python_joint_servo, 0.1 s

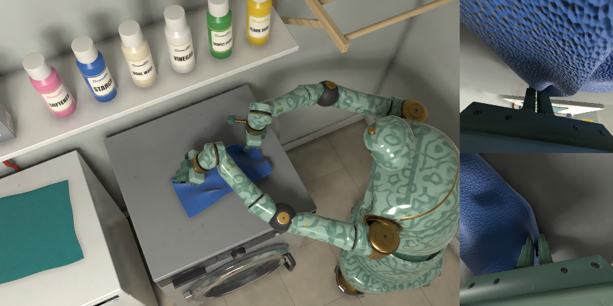R joints 128 -4 -73 51 -136 119 -7, 696 50 873, 17 15 -97, 39 -92 -7, 10. L joints 122 13 -69 40 74 -97 78, 876 253 877, 59 30 -75, -43 90 2, 5. Torso joints 47. Camera 458 750 2305, 18 -41 -90, -93 -36 -2
right.servo_j([2.229, -0.071, -1.279, 0.894, -2.365, 2.072, -0.128])
right.gripper.move(0.010)
left.servo_j([2.128, 0.231, -1.212, 0.705, 1.283, -1.691, 1.354])
left.gripper.move(0.005)
torso.move(0.047)

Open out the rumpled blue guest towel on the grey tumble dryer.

right.servo_j([2.274, -0.060, -1.276, 0.924, -2.359, 2.083, -0.134])
right.gripper.move(0.005)
left.servo_j([2.153, 0.258, -1.183, 0.745, 1.304, -1.718, 1.359])
left.gripper.move(0.004)
